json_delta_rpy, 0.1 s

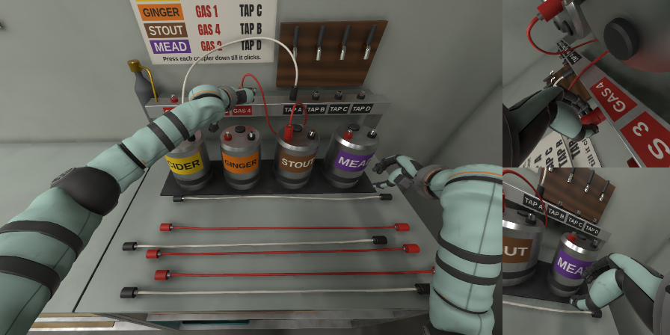R 533 -340 170, 35 27 -90, 89 -40 23, 34, tips 13 16 105, 17 63 106, 3 63 105. L 808 12 275, 97 13 -22, -13 99 0, 16, tips 10 -24 104, 18 -52 105, 3 -53 105. Base. Head 0 32. Camera 215 -20 532, 70 1 -71, 0 -100 -2

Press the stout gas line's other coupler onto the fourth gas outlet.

{"left": {"grip": 0.01}}
